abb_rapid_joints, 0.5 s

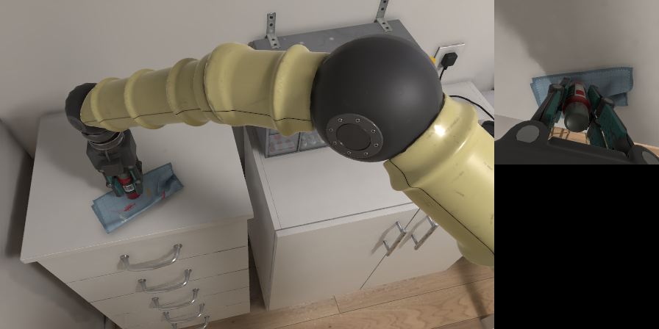R joints 124 -2 5 65 -3 -59 53, 953 -161 200, 1 1 -100, -74 -67 -1, 32. Torso joints 632. Camera 478 69 892, 33 -48 -81, -84 -54 -1
MoveAbsJ [124.2,-1.6,4.7,64.6,-3.1,-59.1,53.4], vmax, fine, tool0;
g_MoveTo 32.0;
Set_torso [632.4];

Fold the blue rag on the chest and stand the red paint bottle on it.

MoveAbsJ [125.9,-1.6,4.8,64.1,-2.9,-61.4,53.3], vmax, fine, tool0;
g_MoveTo 75.3;
